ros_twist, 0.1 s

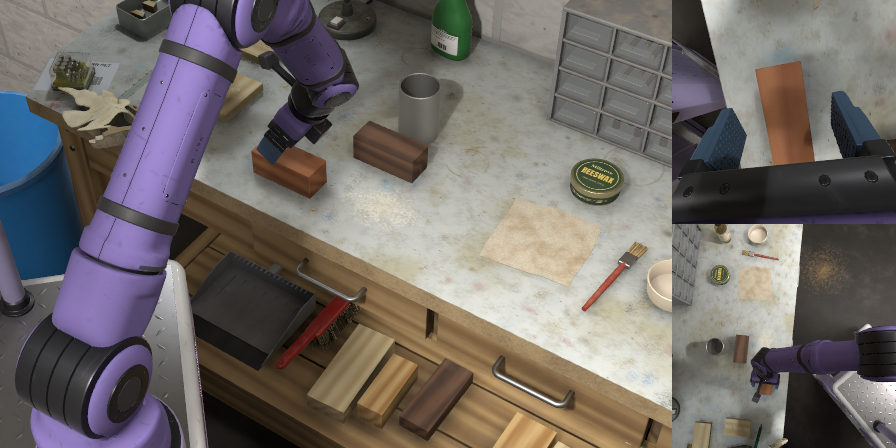R 541 483 89, -35 36 -87, 71 70 1, 83. Camera 404 -887 1270, 11 69 -71, 98 -18 -2

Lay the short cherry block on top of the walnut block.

twist: {linear: {x: 0.018, y: -0.004, z: -0.106}, angular: {x: 0.00, y: 0.00, z: 0.00}}
gripper: {position: 0.079}
